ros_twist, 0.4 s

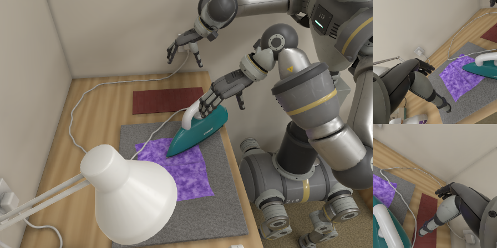R 552 7 1166, 0 0 -100, 94 -35 0, 81, tips 13 -10 103, 18 89 104, 3 89 105, -11 90 102, -24 88 86. L 488 264 1188, 0 0 -100, -100 0 0, 81, tips 13 10 103, 18 -89 104, 3 -89 105, -11 -90 102, -24 -88 86. Camera 642 781 1633, -9 -72 -69, -99 12 1

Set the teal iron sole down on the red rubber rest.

right_twist: {linear: {x: -0.034, y: 0.102, z: -0.052}, angular: {x: -0.02, y: -0.01, z: -0.52}}
right_gripper: {position: 0.081}
right_thumb: {thumb_x: 0.000, thumb_y: 0.000, thumb_z: 0.000}
right_index: {index_x: 0.000, index_y: 0.000, index_z: 0.000}
right_middle: {middle_x: 0.000, middle_y: 0.000, middle_z: 0.000}
right_ring: {ring_x: 0.000, ring_y: 0.000, ring_z: 0.000}
right_little: {little_x: 0.000, little_y: 0.000, little_z: 0.000}
left_twist: {linear: {x: 0.000, y: 0.000, z: 0.000}, angular: {x: 0.00, y: 0.00, z: 0.00}}
left_gripper: {position: 0.081}
left_thumb: {thumb_x: 0.000, thumb_y: 0.000, thumb_z: 0.000}
left_index: {index_x: 0.000, index_y: 0.000, index_z: 0.000}
left_middle: {middle_x: 0.000, middle_y: 0.000, middle_z: 0.000}
left_ring: {ring_x: 0.000, ring_y: 0.000, ring_z: 0.000}
left_little: {little_x: 0.000, little_y: 0.000, little_z: 0.000}
